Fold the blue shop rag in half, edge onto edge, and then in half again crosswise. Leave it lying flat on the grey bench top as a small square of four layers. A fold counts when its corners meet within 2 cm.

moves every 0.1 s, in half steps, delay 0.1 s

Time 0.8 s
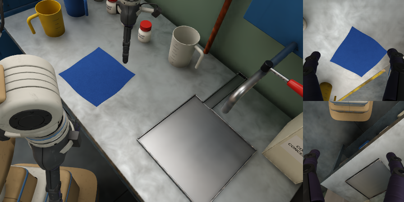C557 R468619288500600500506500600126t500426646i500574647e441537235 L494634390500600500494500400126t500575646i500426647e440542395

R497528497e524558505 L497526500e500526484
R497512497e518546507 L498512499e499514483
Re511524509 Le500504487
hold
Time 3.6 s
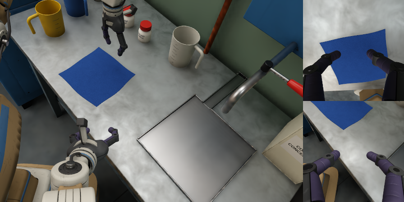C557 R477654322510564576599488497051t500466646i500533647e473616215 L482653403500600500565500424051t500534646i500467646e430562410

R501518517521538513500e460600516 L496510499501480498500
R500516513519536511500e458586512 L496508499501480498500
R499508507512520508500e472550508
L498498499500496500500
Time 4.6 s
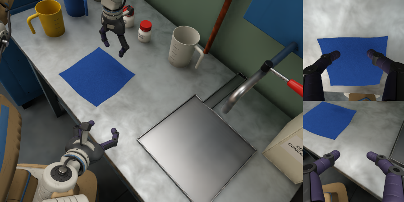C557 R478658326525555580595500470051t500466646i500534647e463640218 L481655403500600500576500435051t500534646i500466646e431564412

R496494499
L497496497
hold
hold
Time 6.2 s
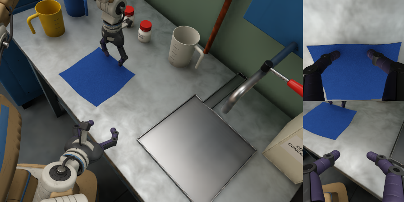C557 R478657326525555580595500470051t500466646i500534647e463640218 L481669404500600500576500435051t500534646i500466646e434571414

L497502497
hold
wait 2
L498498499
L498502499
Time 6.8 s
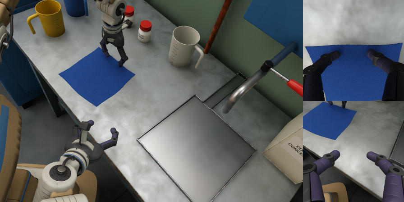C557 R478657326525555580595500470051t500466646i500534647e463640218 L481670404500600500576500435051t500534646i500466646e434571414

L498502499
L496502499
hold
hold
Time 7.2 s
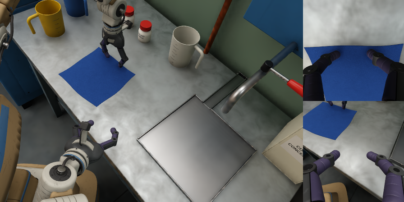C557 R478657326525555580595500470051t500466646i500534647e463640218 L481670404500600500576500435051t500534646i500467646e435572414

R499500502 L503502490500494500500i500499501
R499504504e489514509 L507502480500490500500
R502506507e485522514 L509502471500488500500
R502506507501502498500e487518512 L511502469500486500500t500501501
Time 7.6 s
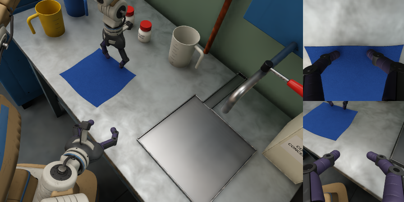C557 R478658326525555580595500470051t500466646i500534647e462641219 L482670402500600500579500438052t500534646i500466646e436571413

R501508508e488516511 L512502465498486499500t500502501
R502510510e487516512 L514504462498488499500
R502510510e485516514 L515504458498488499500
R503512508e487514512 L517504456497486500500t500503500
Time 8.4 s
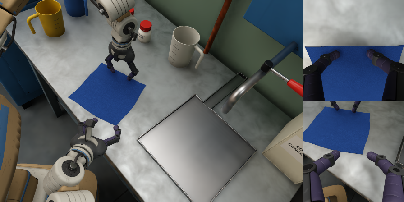C557 R480664331526554580595500469051t500466646i500534647e457648223 L490670386500600501589501455052t500534646i500466646e449569405

R500512506 L513502464498488499500i500500501
R499510504 L513504466498486499500
R500508503500500500500 L510504469500486500500t500503500
R499506502 L508504475500488500500
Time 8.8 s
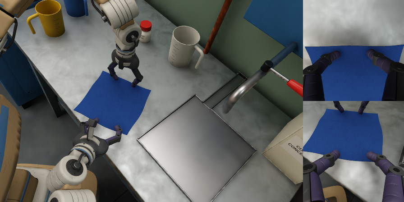C557 R480667333526554580595500469051t500466646i500534647e456649224 L493670379500600500593500464051t500534646i500467646e454568401

L503504484
hold
R498498499
R498498499 Li500498502
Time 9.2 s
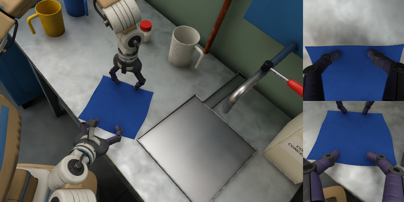C557 R481668333526554580595500469051t500466646i500534647e456649224 L494670376500600501595500469052t500535646i500467646e456568398

R498498499
R499502507500502500500 L498504499498498499500t500501501
R500506513500504500500 Li500497501
R499508510 L496504499
R499512502
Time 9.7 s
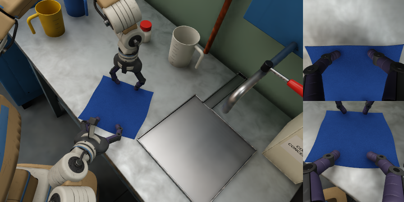C557 R481669335527555579595500468051t500466646i500534647e455649225 L495670376500600500595500470052t500536647i500467647e456568398

R498510499 Li500497501
R497506497 L497504497500500500500t500499500
R497506497
Li500496501
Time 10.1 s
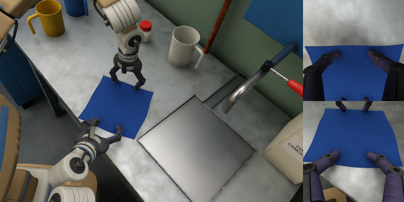C557 R481671335527554580595500468051t500466646i500534646e454650225 L495670376500600500595500469052t500535647i500467647e456568398

L496504499
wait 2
Lt500494499i500505500
hold
Lt500495500i500505500
Ri500501501 Lt500496500i500505500
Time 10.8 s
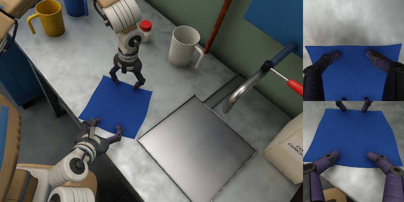C557 R481671335527554580595500468051t500466646i500534646e454651225 L494670376500600500595500469046t500531646i500468646e456568398

Rt500499501 Lt500496500i500505500
Lt500495500i500505500
Lt500496500i500504500
L497502500t500496500i500504500
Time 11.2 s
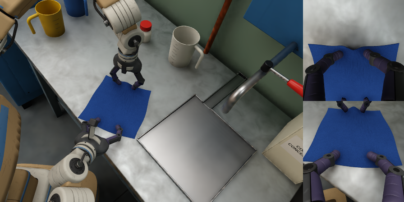C557 R481671335527554580595500468051t500466646i500534647e454651225 L494670375500600500595500470037t500527646i500473646e456568398

Ri500501500 Lt500496500i500504500
R498506499t500499500 Lt500496501i500504501
Lt500496501i500504501
Lt500496500i500504500
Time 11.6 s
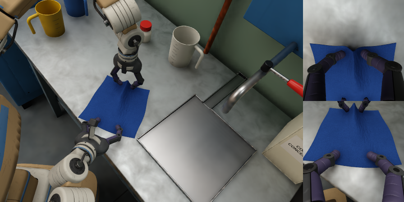C557 R481671335527554580595500468051t500466646i500534647e454651225 L495670376500600500595500470028t500522646i500477646e456568399

Lt500495500i500505500
Lt500495500i500505500
Rt500499500 Lt500496500
Lt500496500i500504500
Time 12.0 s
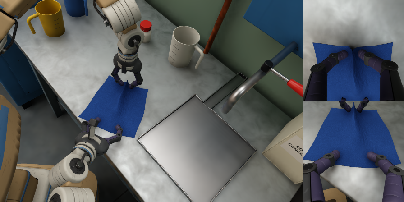C557 R481671335527554580595500468051t500466646i500534646e454651225 L495670376500600500595500470017t500516646i500483646e456568399

Rt500518500i500483500 Lt500496500i500504500
Ri500479500 Lt500496501i500504501
Rt500513500i500483500 Lt500497501i500503501
Rt500499502i500498502 Lt500496501i500504501
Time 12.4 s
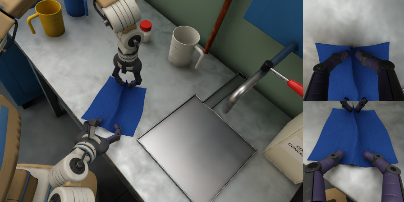C557 R481671335527554580595500468029t500478647i500523647e454651225 L495670376500600500595500470006t500510645i500487646e456568399

Rt500492503i500509504 Lt500496500i500505500
Rt500488503i500512504 Lt500495500i500505500
Rt500487502i500514504 Lt500495498i500508497
Lt500482490i500526486
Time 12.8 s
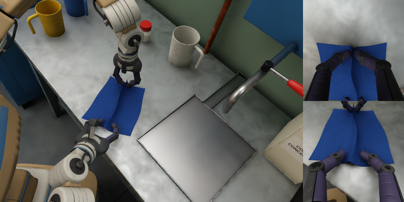C557 R481671335527554580595500468028t500475649i500520649e454651225 L495670376500600500595500470002t500507647i500489647e455568399

Rt500495501 Lt500472482i500540473
Rt500499500 Lt500468478i500544466
Lt500469479i500544467
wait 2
Rt500517496i500485496
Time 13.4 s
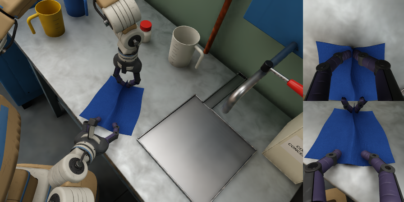C557 R480671335527553580595500468038t500468650i500523650e454651225 L495670376500600500595500470000t500505645i500490646e456568399

hold
Rt500514497i500485496
Rt500507499i500490498
Rt500505500i500493499
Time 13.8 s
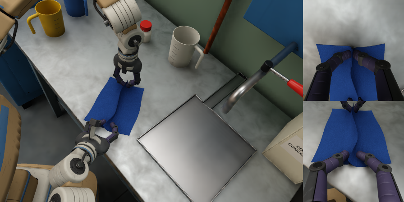C557 R481671335528554580595500467010t500485646i500511647e454651225 L495670376500600500595500470000t500505645i500490646e456568399

Rt500505500i500494500
Rt500505500i500495500
Rt500505500i500494500
Rt500506499i500494499
Rt500512494i500483491
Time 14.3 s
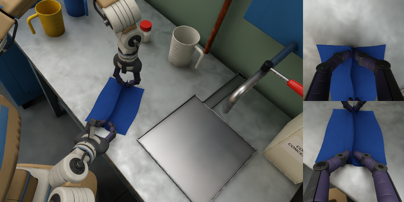C557 R481671335527554580595501468001t500488647i500506648e454651225 L495670376500600500595500470000t500505645i500490646e456568399

Rt500525486i500466477
Rt500534478i500455462
hold
hold
Ri500455463
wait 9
R500490497497500497500 L497488497501500498500
R501474496497500495500 L498470499498500496500
R507450495496500489500 L505450497496500489500
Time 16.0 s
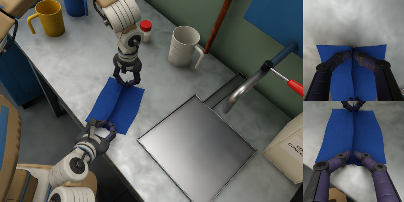C557 R481671335527554579595500468000t500489646i500505647e454650226 L494670376500600500595500470000t500505645i500490646e455567399

R512438492493500483500t500529483i500461471 L509438492494500482500
R522432490493500478500t500523488i500467479 L522432487493500478500
R533432486491500474500t500517492i500475486e533452507 L533432486491500474500
R543442481489500472500e533450502 L540442484491500474500
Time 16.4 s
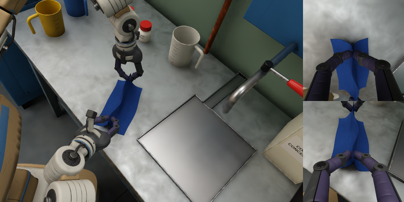C557 R485659334534554577594487468000t500489646i500505647e459645228 L498657374513599496594486470000t500505645i500490646e446563403

R547450482489500472500t500518492e527458497 L547452482489500472500
R541470483493500478500e518472492 L541470483493500478500
R534482485494502482500e513482488 L533482486494500482500
R518492489 L516492490
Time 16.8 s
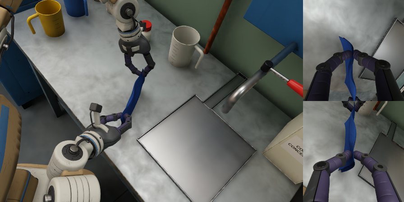C557 R495649331544551574589467470000t500489647i500505647e464636227 L508648371531594489590467471000t500504645i500490646e442563406

R503496497500500497500 L503496497
hold
hold
hold
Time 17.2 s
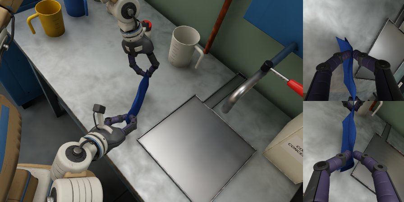C557 R497648330547550573588463470000t500489647i500505648e465635226 L511647370535593488589463472000t500504645i500490646e442564406

hold
hold
R489504501 L492508501500500497500
R480514504501498498500 L485520503
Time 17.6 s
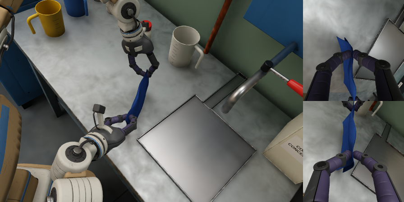C557 R497648330547550573588463470000t500489647i500505648e465635226 L511647370535593488589463472000t500504645i500490646e442564406

R475528508 L476530506
R472538508 L471538506
R468542507 L469540508
R467540508 L468540509
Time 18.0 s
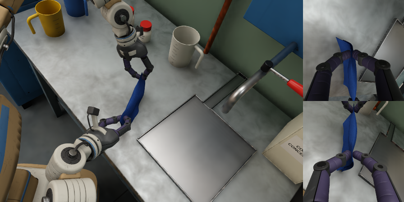C557 R493654331546550573588462470000t500489647i500505648e463639225 L506654372536593488588462472000t500504645i500490646e440568410

R465538510e490514499 L465536510
R464534508e492510501 L462534510
R464528508e492510503 L464528511
R464524511e492508509 L464522511
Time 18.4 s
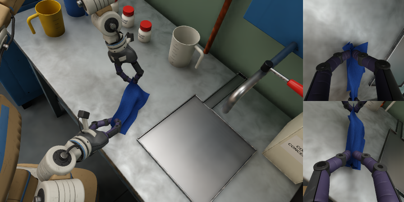C557 R485663334546550573588462470000t500489647i500505648e460643225 L499663374536592488588462472000t500504645i500490646e437574415

R467516511e494506510 L467516508
R469510508e495504509 L469510508
R482504503 L482504506
L494498500
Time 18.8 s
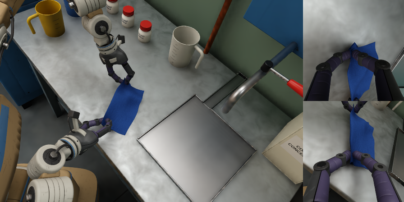C557 R478668336546550573588462470000t500489647i500505648e459645226 L492667376536592488588462472000t500504645i500490646e431581419

hold
hold
hold
hold
R501494498503502500500 L503484497505502494500
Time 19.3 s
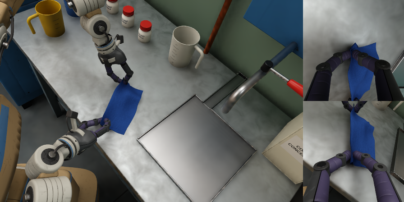C557 R478668336546550573588462470000t500489647i500505648e459645226 L492667377536593488588462472000t500504645i500490646e431581420

R505492497507504498500 L511470494510506488500
R507490495508504497500 L515460489512508486500
R510490495508506497500 L518458489510508485500
R511490496508506497500 L519458487510508485500
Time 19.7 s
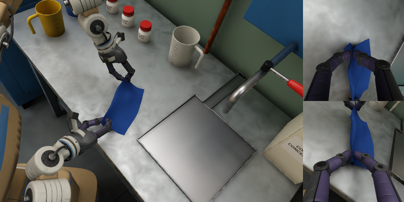C557 R479667336548546574587463467000t500489647i500505648e459644225 L495662376542590492584458466000t500505645i500490646e432577418

R513488498510508495500 L519458484510510485500
R511490496508506497500 L517462483509510487500
R508490497507504498500 L515466486506508487500
R504494495504504498500 L507480492504506493500t500471480
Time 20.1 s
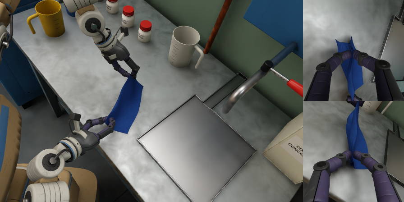C557 R482665336553541574584463460000t500489647i500505648e460643224 L499654373551586495577452457000t500504645i500490646e433571415

L500492497
hold
hold
hold
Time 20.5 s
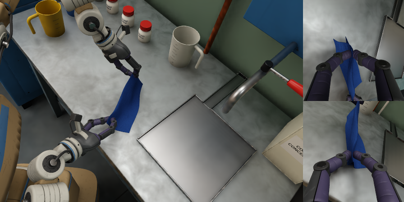C557 R483664335555539574583463458000t500489647i500505648e461643224 L500652372554584495574450455000t500504645i500490646e433570414

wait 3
R492482501501492508500 L490494505500492513500
R486466504500486518500 L481490510501484527500e517468477
R486462501500486521500 L474488512501482533500e517466475
R483464501500484521500 L469490515500482534500
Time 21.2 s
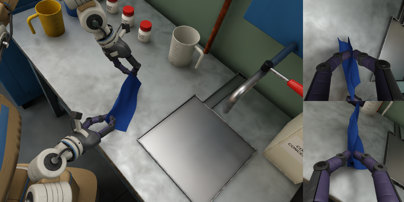C557 R482661336548542577587469463000t500489647i500505648e459645224 L498651374545589498581458459000t500504645i500490646e434567412

R480468501499484520500e504490520 L463490516498482533500
R479470503499484520500t500519491i500473484 L459490514499482531500
R478474504500484521500t500523488i500468480 L456492515501482533500
R475474505499484523500t500518492i500475486 L453492512501482535500
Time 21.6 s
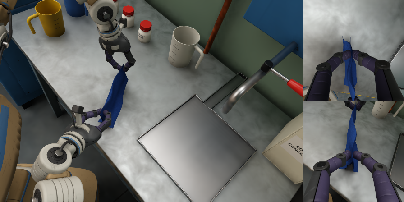C557 R478654337532549581595483473000t500489647i500505647e459644227 L490650377522598502594479472000t500504645i500491646e435561408

R473480503497484521500 L452494509500482534500
R473484503500484521500 L451496511501482533500i500543468
R475488505500484521500 L448496511501482533500
R475490505499486520500 L450496509499482531500
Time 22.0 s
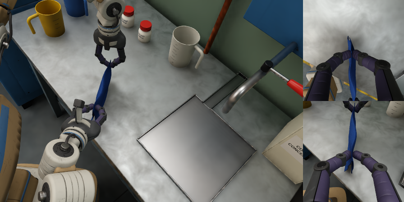C557 R472651338514553584599499484000t500489647i500505648e461640231 L479649380496600503599504485000t500504645i500491646e438558404

R482494503500490513500 L468496504500490518500
L489498501500498506500
R497496497
L497496497
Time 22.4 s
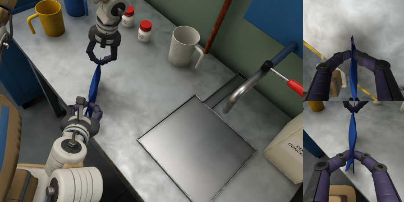C557 R468650339502554584599509492000t500489647i500505648e462638233 L472649382482598502598518493000t500505645i500491646e439557403

hold
hold
hold
hold
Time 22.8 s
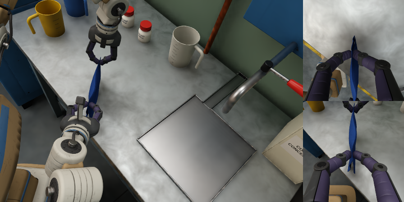C557 R468649339502554584599509492000t500489647i500505648e462638233 L472649382482598502598519493000t500505645i500491646e439557403

hold
hold
hold
hold
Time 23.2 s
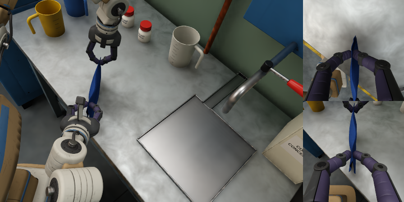C557 R468650339502554584599509492000t500489647i500505648e462638233 L472649382482598502598519493000t500505645i500491646e439557403

hold
hold
hold
hold
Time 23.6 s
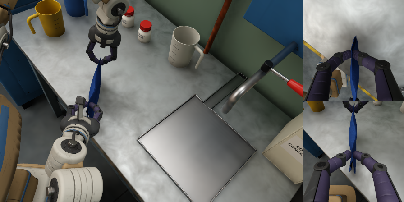C557 R468650339502554584599509492000t500489647i500505648e462638233 L472649382482598502598519493000t500505645i500491646e439557403

R507508498500500506500 L507508498500500503500
R517518496501500511500 L517516496
R525518495502500513500 L525518495
R528514495502500513500 L528516495
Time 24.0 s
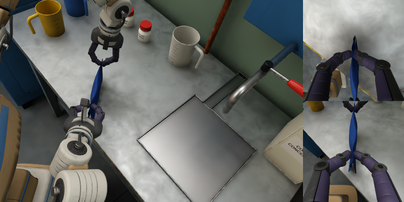C557 R470652339500554584599513492000t500489647i500505648e461638232 L474651381480598502598520493000t500505645i500491646e443558401

R528520495501500514500 L527520497
R525526495502500513500 L525526495500500500500
R524530497501500514500 L525530495502500504500e544526485
R525532495501502517500 L525530495502500507500e550534482
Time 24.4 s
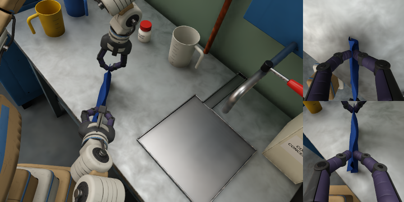C557 R477657338494552585597523492000t500489647i500505648e461638232 L481657381479598502598521493000t500505645i500491646e449560398

R525530495501502514500 L524528497501500508500e547532480
R522526496502500510500e507484504 L524526497500500506500e541524474
R522520496e510478503 L524520497e534520476
R525516495e512478505 L522516496500500500500e528522482
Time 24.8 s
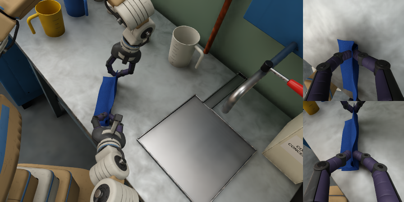C557 R482664338489551586594534492000t500489647i500505648e462637232 L487664380473596502596527493000t500505645i500491646e459566394

R522510496e510478506 L522512496e525524487
R520508496e509480508 L520508496e520522489
R510504498 L510502498
hold
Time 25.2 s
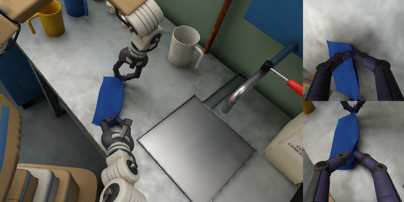C557 R488668338489550586594534492000t500489647i500505648e464633233 L492667380473596502596527493000t500505645i500491646e464571391

hold
hold
hold
hold
R503496497t500515493i500478488 L503496497t500474482i500539473
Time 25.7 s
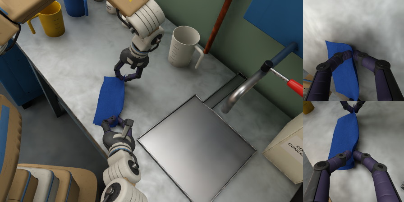C557 R489668338489550586594534492000t500489647i500505648e464633233 L492667380473596502596527493000t500505645i500491646e464571391

R510494495t500506496i500492494 L508494497t500489492i500522488
R512494495499500492500t500495499i500509498 L513496498500500494500t500509499i500498499
R514496496497500485500t500491499i500514499 L514496496500500487500t500515501i500489501
R514498496498500477500t500489500i500515500 L514498496500500482500t500514501i500486502
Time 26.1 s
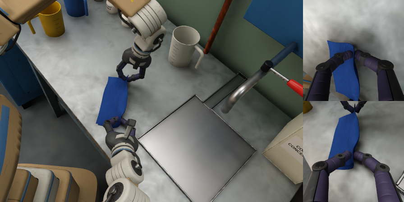C557 R491668337491551585595530492005t500487645i500509646e465631234 L495667380476597502597524493003t500511645i500492645e465571390

R514500496498500475500t500494501i500509501 L515500497497500479500i500489502
R514504496497500473500 L514502496497500479500t500502501i500496501
R513506498498500472500 L511504496498500477500t500499500
R508506497500502476500t500501500 L507504498499500480500
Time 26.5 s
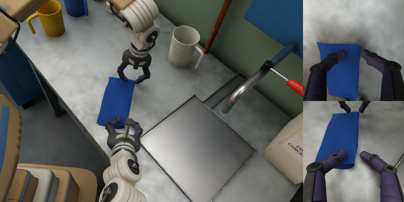C557 R495669337501554584599511492025t500479646i500520646e465632232 L499668379491600501599509493026t500522646i500480647e460571395

R504504495499502480500 L504504498497500485500
R500492497499500489500 L501492498499498492500
R497478497 L498478499
R498464493 L497464497
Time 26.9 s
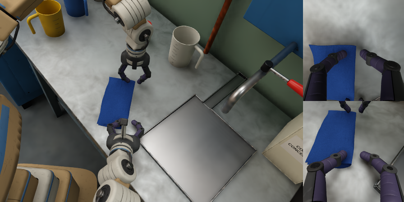C557 R497669337507554584600500492024t500479646i500520647e465634230 L501668379501600500600499494024t500520646i500480647e457571400

R498458487 L497458497
R496472489 L497472497
hold
R498496499 L497496500
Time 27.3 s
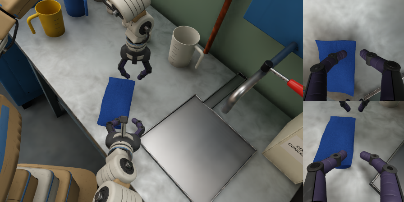C557 R496663335507554584600500491024t500480646i500520647e466632228 L500662379501600500600499494024t500520646i500480647e454568400

R497496500
R497494497 L497494497500498500500t500506500i500494500
R496486489 L495482493500480500500t500518500i500482500
R494476479 L492468488500460500500t500528500i500472500
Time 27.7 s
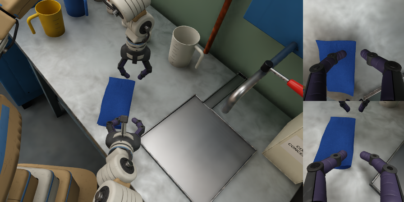C557 R497662335507554584600500491024t500480646i500520647e466632228 L500662379500600500600500496031t500524646i500477647e454568400

R492470467e509490471 L489466482500450500500t500531500i500469500
R490470457 L487472478500448500500i500478499
R489474448 L486478477500450500500e500500500
R489478443 L486482477500450500500e503504500
